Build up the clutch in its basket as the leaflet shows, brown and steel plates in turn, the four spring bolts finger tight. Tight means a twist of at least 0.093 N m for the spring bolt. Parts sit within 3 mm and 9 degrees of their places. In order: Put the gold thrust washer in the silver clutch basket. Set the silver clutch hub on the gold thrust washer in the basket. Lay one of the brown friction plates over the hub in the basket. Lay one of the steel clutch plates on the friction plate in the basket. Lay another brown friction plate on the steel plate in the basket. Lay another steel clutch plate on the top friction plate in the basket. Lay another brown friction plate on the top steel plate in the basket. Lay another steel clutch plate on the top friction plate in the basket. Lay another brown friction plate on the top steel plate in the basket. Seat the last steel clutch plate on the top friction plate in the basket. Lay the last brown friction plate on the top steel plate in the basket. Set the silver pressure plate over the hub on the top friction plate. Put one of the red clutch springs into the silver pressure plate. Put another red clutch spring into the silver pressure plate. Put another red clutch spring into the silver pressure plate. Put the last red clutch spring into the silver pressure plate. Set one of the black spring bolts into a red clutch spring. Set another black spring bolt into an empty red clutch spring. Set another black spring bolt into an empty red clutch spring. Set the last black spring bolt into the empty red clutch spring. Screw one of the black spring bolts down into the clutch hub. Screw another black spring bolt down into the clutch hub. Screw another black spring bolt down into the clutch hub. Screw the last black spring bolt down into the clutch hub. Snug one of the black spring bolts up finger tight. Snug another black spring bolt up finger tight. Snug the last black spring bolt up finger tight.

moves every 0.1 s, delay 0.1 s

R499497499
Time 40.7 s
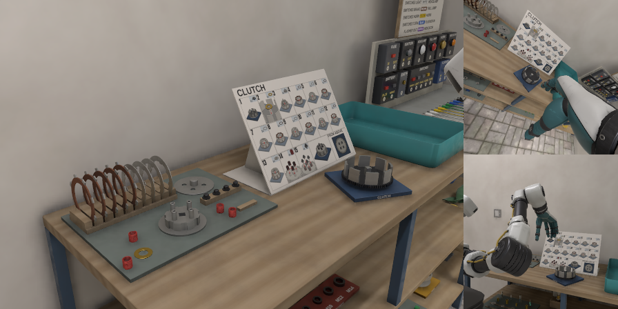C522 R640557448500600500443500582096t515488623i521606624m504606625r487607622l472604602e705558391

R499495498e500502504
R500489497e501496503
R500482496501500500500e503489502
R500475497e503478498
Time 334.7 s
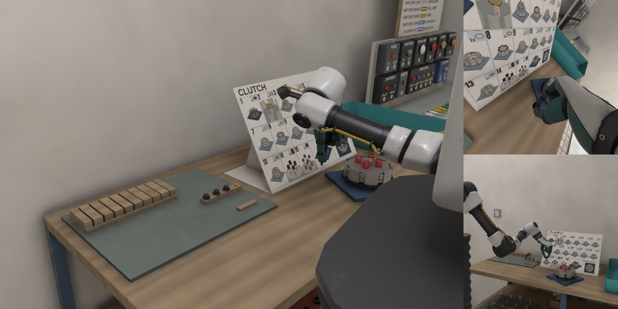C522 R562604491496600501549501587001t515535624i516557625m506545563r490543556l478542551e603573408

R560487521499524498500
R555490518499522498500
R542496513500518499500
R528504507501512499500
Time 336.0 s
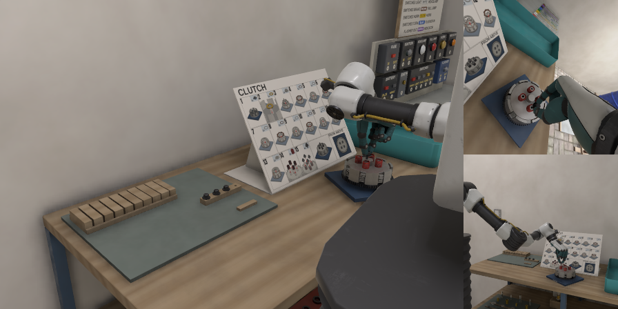C522 R594605501499600501582500557001t515535624i516557625m506545563r490543556l478542551e618561418

hold
hold
R500499499
R500501500
R500503500
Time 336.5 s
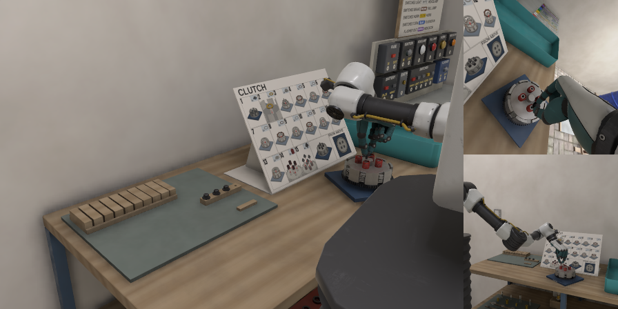C522 R594605501499600501582500557001t516535624i516557626m506545563r490543556l478542551e618561418

R499503500t501511497
R499503499
R499504499
R500504499
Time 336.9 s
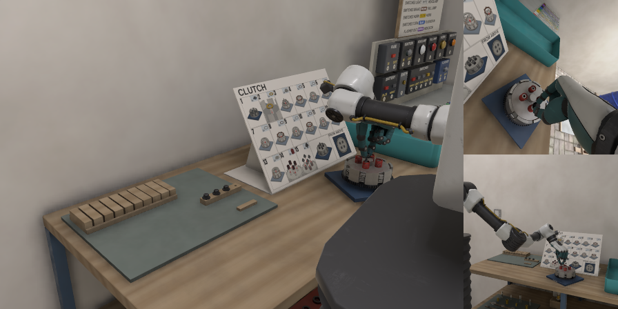C522 R594607502499600500582500557001t516535624i516557625m506545563r490543556l478542551e616562417

R500504499
R500503499
hold
R499498499
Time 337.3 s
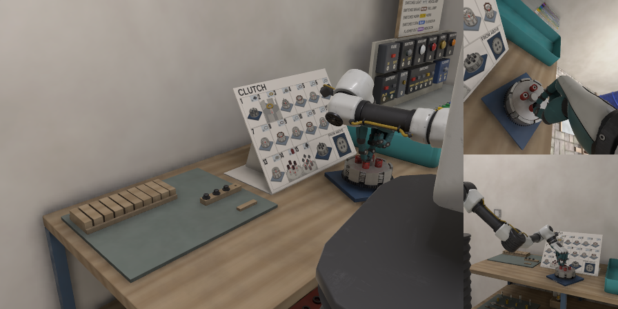C522 R594609502499600500582500557001t515535624i516557625m506545563r490543556l478542551e616563417

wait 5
Rt500507498i501493498
Rt500502500i500498500
Rt500498500i500501500
Rt501496500i500503500
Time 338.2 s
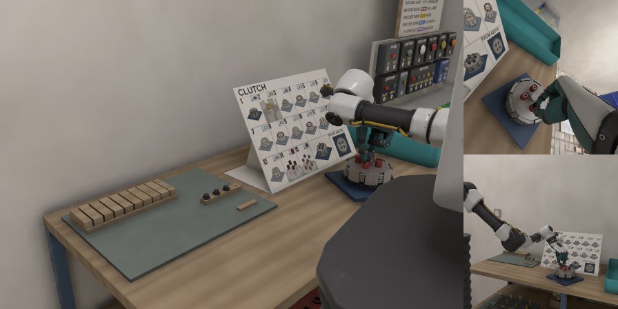C522 R594609502499600501582500557002t515535624i516558626m506545563r490543556l478542551e616563417

Rt501495499i500504499
Rt500497500
Ri499503500m500500502r500499502l500499501
Ri499502500m500497504r500498504l500499504
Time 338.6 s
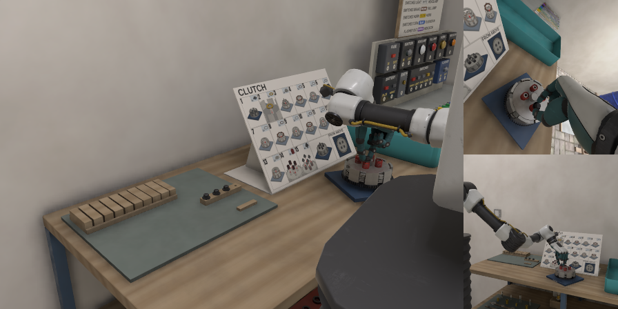C522 R594609502499600500582500557008t516530624i516562625m506545563r490543556l478542551e616563417

Rm500499507r500499503l500499503
Rm500500504r500499506l501499505
Rm500500503
Rm500500502r500499505l501499504
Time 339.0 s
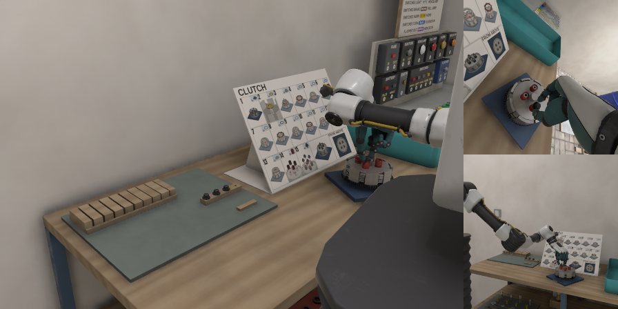C522 R594609502499600500582500557009t515530624i515564625m507543569r490541561l478540555e616563417

Rm500500502r500500502l500500502
Rm500500502r500500502l500500502
R498490499500499500500m500500502l500500501
R495478498500498500500m500500502
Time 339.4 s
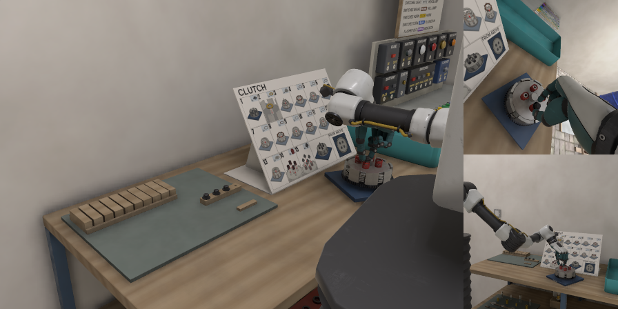C522 R594609502499600500582500557009t515530624i515564625m507543571r490540565l479539559e616563417

R479473494500492499500m500500502
R458478488500485499500
R442487482501480499500m499501502
R437495480501479499500
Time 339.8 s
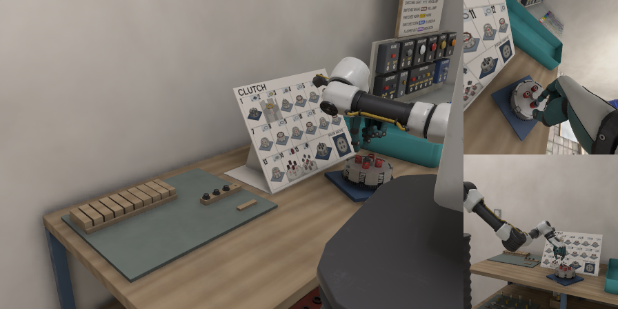C522 R586601500500600500575500566008t515530624i515564625m507542573r490540566l479539560e614563417

R437503479501478500500
R437509480500478501500
R438511481500479501500
R437511481500479500500
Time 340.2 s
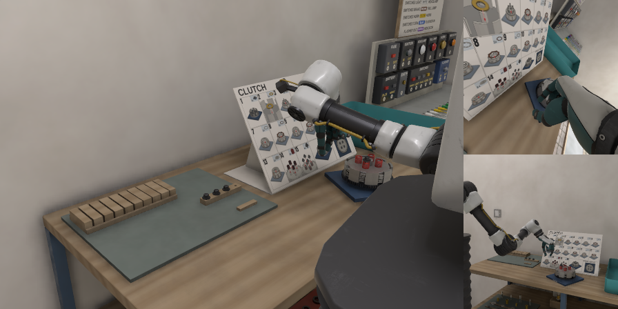C522 R560601492500600502552499585009t515530624i515564625m506543574r490540566l479539560e598573409

R437510481501479500500
R437510481501478500500
R436510485501477500500
R436510490500476499500
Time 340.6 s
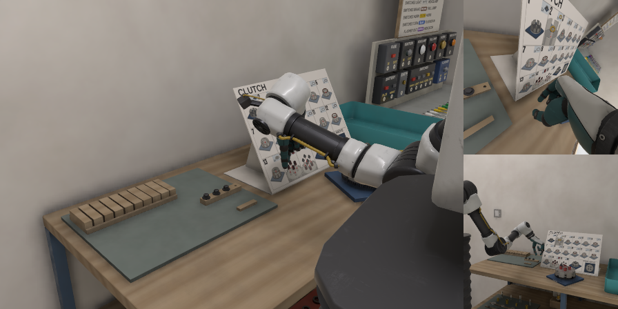C522 R535606485500600502525498597009t515530624i515564625m506543574r490540566l479539560e579578400

R438511501499475499500
R441511512499473500500
R452512519499475501500
R466513519499480502500
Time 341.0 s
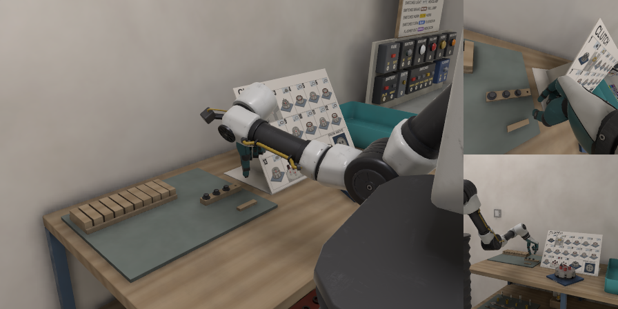C522 R509611485502600501490499599009t515530624i515564625m506543574r490540566l479539560e562573399

R482514513499488502500
R494515506
R501512501
hold
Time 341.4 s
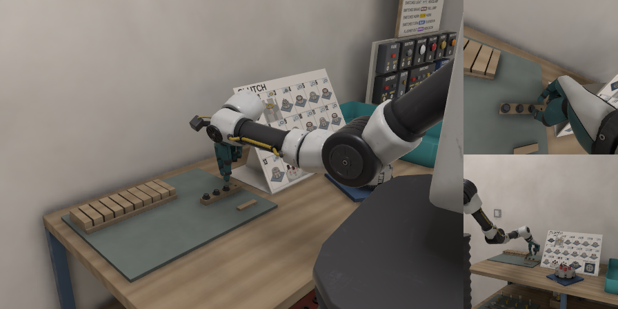C522 R499617491500600499470501595009t515530624i515564625m506543574r490540566l479539560e556567404

hold
hold
hold
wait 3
R501504498500501500500t500499500
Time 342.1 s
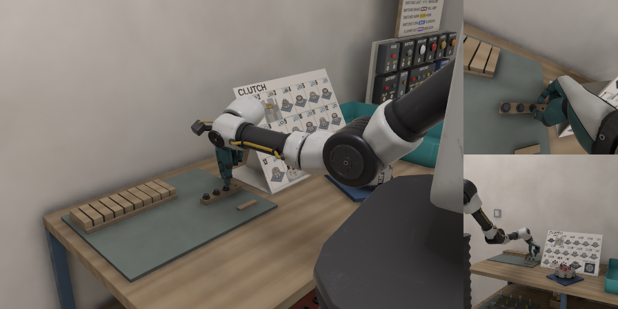C522 R500619491500600499471501596009t515530624i515564625m506543574r490540566l479539560e556567404

R502510499501502500500
R501513499
R500510499500501500500
hold
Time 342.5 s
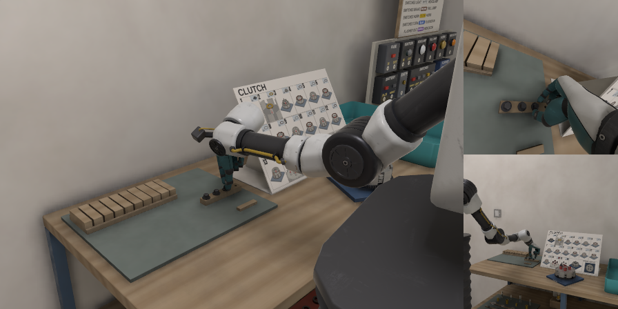C522 R500623491500600500472500596010t515529624i515564625m506543574r490540566l479539560e556567404

R500500498
hold
hold
hold
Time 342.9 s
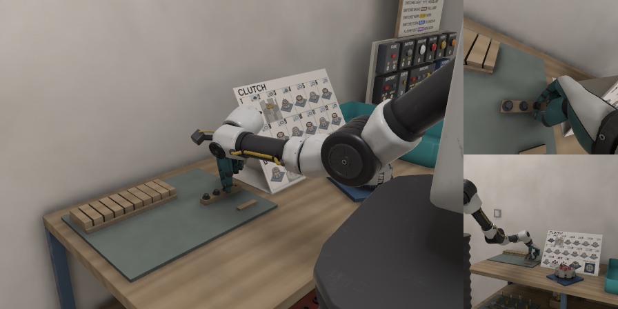C522 R500625491500600500473500596010t515529624i515564625m506543574r490540566l479539560e556567404

Rt500505500i501496500
hold
Rt499505500i500495500
Rt500505500i500496500
Rt500505500i500495500
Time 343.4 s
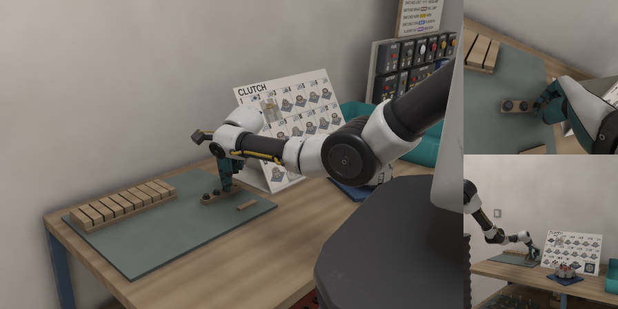C522 R500625491500600500473500596004t515533625i516560625m506543574r490540566l479539560e556567404

Rt500500499i501494500
Rt500504498i500496498
Rt501509497i501492497m500500498r500500498l500500498
Rt502514496i502490496m501500497r500500497
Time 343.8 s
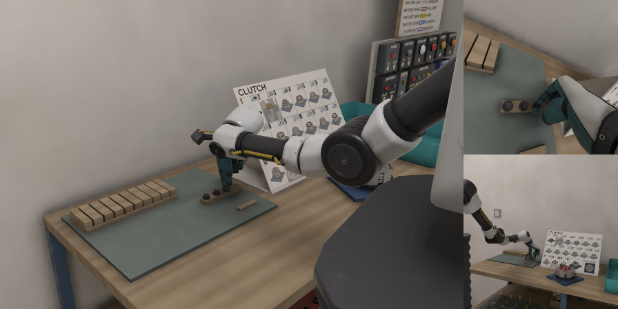C522 R500624491500600500473500596002t515533624i516557626m506544574r490540566l479539560e556567404

Rl501500497
Rt501512496i502489496m500500497r500500497
R500497499m500500497r500500497l501501497
R500494499m500500497r500500497
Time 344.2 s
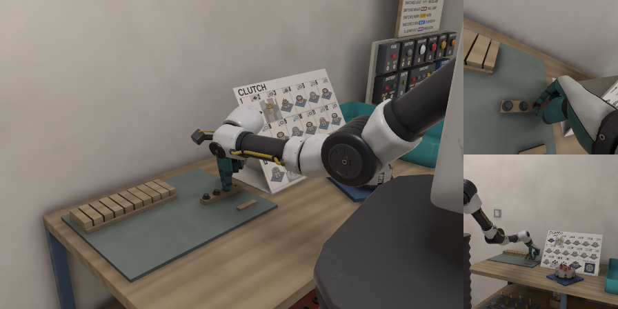C522 R500624491500600500473500596000t515536624i516558626m506544571r490540562l479539556e556567404

R500488499
R501479498m500500497r500500497l500500498
R504474496501502500500
R519475487503508500500
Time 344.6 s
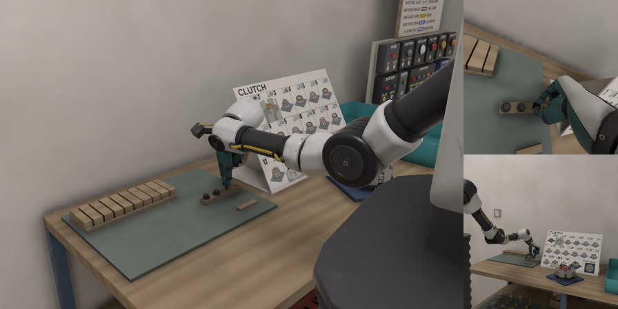C522 R500621491500600500473500596000t515536624i516558625m507544568r490540560l479540554e556567404

R535480477505516500500t502511497m500500497r500501498l500501498
R551484476506522502500
R559485483505525504500
R565487497503524505500m500501498r499501499l500501499
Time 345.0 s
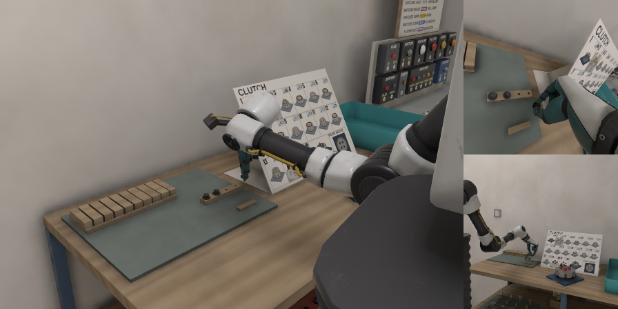C522 R515612484498600507496493600000t515535624i516557625m507544564r491541557l479541551e567577396

R566487509501522506500
R566487517499521506500
R564486520498520505500
R562483521497519503500
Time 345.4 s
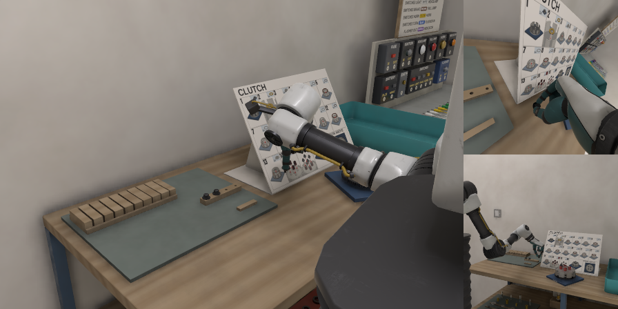C522 R541607488492599509527493596001t515535624i516557625m507545563r490542556l478542551e588580399

R562481520497518501500
R560479518496518499500
R562478517495519498500
R561480516494520497500
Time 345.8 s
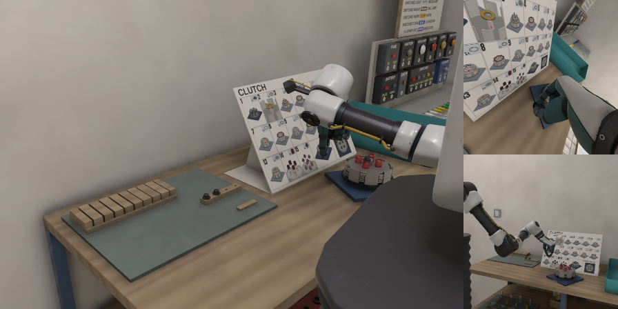C522 R567600496493600507551498586001t515535624i516557625m507545563r490542556l478542551e608571410

R561485515494521496500
R560493514496521496500
R557502512497520497500
R546511508498515498500
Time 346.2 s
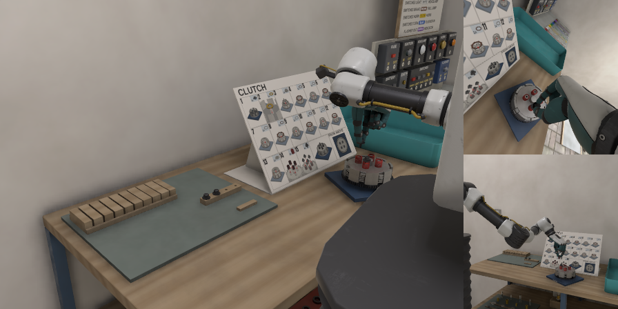C522 R589596501497600501571501570001t515535624i516557625m507545563r490542556l478542551e623556419

R531516504500510498500
R515517501500506499500
R505516500
R500509499
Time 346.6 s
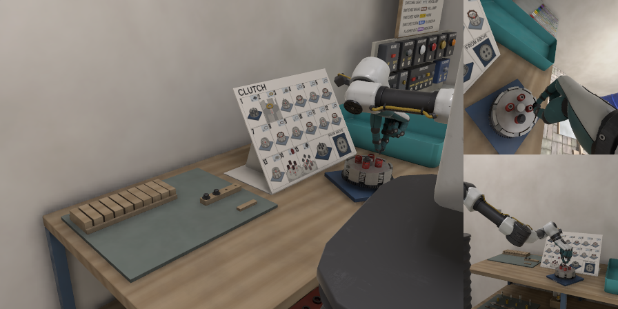C522 R603602504499600500582501558001t515535624i516557625m507545563r490542556l478542551e627553420

hold
hold
hold
hold
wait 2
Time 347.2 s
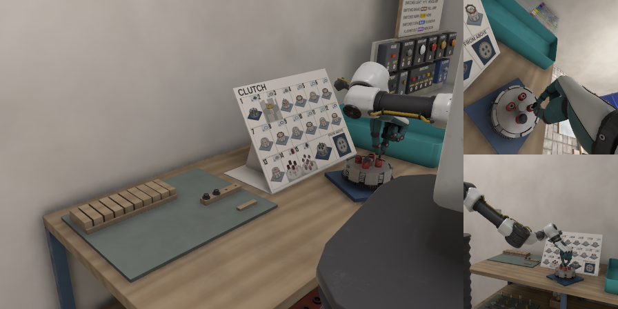C522 R603605504499600500582501557001t515535624i516557625m507545563r490542556l478542551e626555419

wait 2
R500499500
R500501500
R500502500
R500503500
R500503500
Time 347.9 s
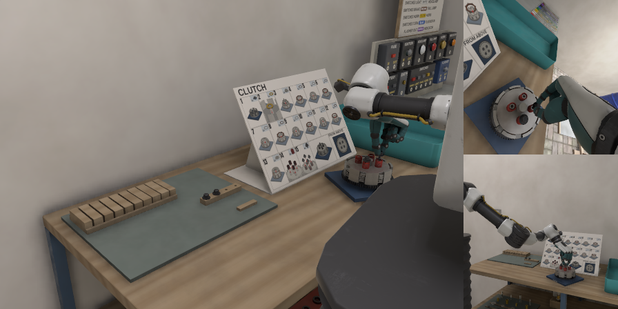C522 R603606504499600500582501557001t515535624i516557625m507545563r490542556l478542551e625556419

R500504499
R499503499
R499503499
R500502499
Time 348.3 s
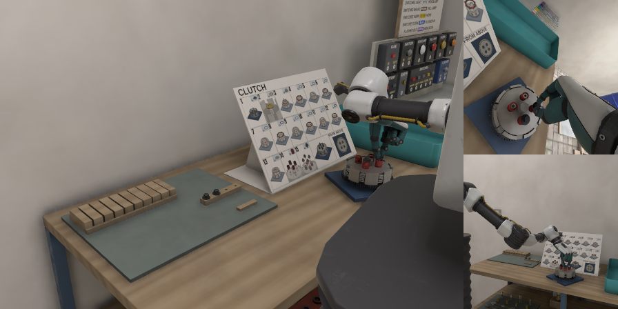C522 R603608504499600500582501557000t515536624i516557625m507545563r490542556l478542551e624557418

R500501499
R499498499t503511497r500501500
hold
hold
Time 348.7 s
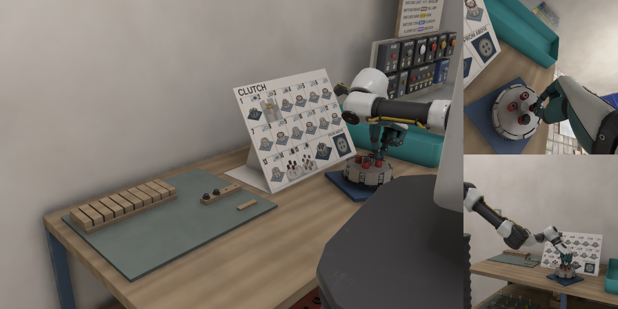C522 R603609504499600500582500557001t515535625i516557625m507545562r490542556l478542551e623557418

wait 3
Rt502508498i501494498
Rt500501500i500499500
Rt500498500i500502500
Rt500496500i499503500
Rt500495500i499505500m500500502r500499501l500499501
Ri499505500r500497503
